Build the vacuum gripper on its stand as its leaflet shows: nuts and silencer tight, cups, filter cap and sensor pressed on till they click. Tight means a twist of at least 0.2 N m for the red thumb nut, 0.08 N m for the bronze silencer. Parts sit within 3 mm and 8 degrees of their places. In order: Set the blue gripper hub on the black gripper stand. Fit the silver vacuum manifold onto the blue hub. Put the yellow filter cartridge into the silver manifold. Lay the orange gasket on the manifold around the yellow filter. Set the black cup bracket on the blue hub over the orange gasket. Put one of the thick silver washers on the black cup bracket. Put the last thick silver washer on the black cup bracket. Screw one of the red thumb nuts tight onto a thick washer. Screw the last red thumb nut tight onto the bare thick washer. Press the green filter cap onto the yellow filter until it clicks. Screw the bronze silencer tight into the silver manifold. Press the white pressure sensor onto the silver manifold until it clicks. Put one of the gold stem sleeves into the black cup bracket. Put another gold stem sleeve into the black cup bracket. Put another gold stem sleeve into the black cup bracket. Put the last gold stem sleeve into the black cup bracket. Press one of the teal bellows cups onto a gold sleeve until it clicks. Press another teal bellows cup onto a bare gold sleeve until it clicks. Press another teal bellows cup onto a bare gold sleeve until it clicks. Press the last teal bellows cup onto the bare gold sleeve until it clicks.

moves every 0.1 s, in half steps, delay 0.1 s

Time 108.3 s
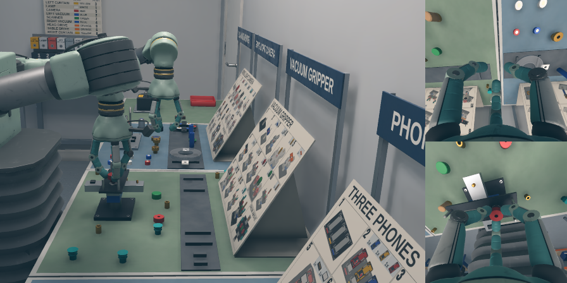C518 R442608517500600500422501437020t500483646i516508646m485509646e454534449 L464599598500600500451500587035t500525647i523487646m478487646e411559640

R498500496500650500500
R498500496502650502500
R498500498502648500500
R498498498502648502500
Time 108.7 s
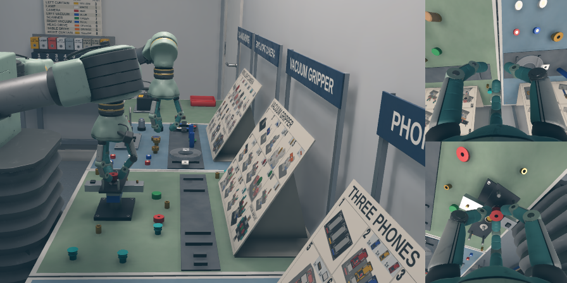C518 R442608517501600501401501512020t500483646i516508646m485509646e455538448 L464599598500600500451500587035t500525647i523487646m478487646e411559640

R498498498500648502500i487494494m511492494
R498498498500648502500
R498500498500648500500
R498500498500648500500
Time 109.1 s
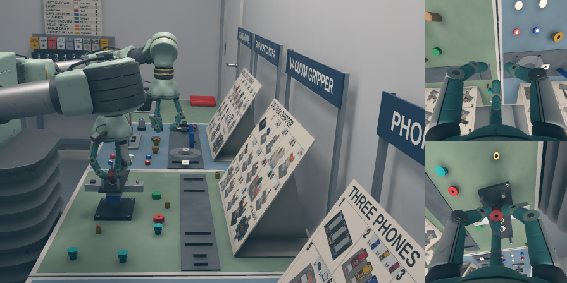C518 R442608517500600500438500579020t500483646i516509646m484509646e456543448 L464599598500600500451500587035t500525647i523487646m478487646e411559640

R498500498500638500500
R498498498500600500500
R498498498500558500500
hold
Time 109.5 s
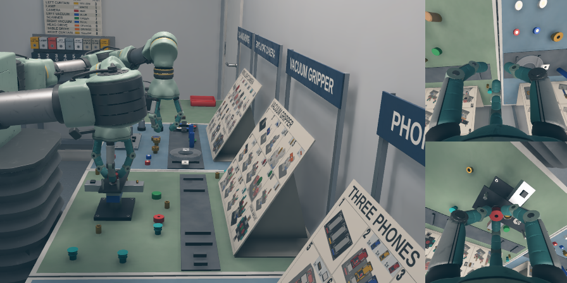C518 R442608516500600500502500600020t500483646i516509646m484509646e457548448 L464599598500600500451500587035t500525647i523487646m478487646e411559640

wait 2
Ri488493494
Rt500505498i494497498m505496498
Rt500499500i500501500m499500500
Rt500498500i501501500m499501500
R498500498502492500500t500498500i502501500m498501500
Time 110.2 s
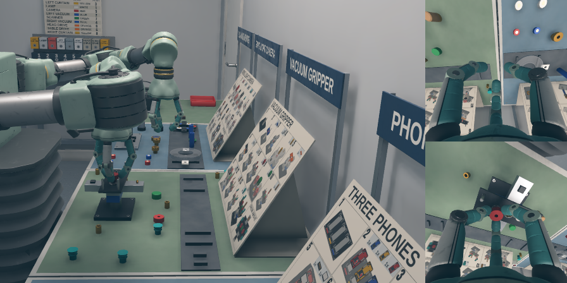C518 R442608517500600500507500600023t500481646i517510647m483510646e457548448 L464599598500600500451500587035t500525647i523487646m478487646e411559640

R498496498502452500500
R498494498500404500500t500499500
R498492498500366500500
R500492500500348500500t500499500
